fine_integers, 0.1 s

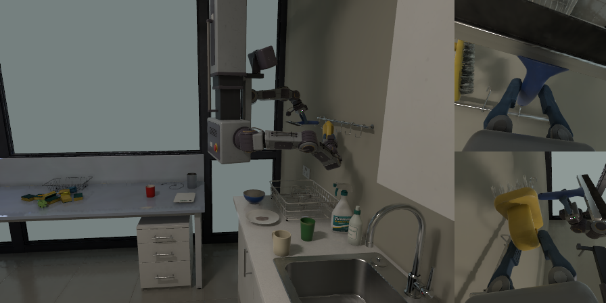R 565 -103 1403, 47 80 38, -86 51 -1, 25. L 552 126 1468, 44 -10 -89, 21 98 -1, 28. Base. Camera -421 -1389 1628, 28 94 -20, 96 -29 0
56480,-10306,140263,-6206,10677,9045,2456,55202,12621,146774,2797,26647,-766,2794,0,0,0

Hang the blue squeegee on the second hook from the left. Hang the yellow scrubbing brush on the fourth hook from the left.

56907,-10453,140205,-6104,10594,9073,45,55636,12450,146790,2806,26596,-763,0,-15,12,1
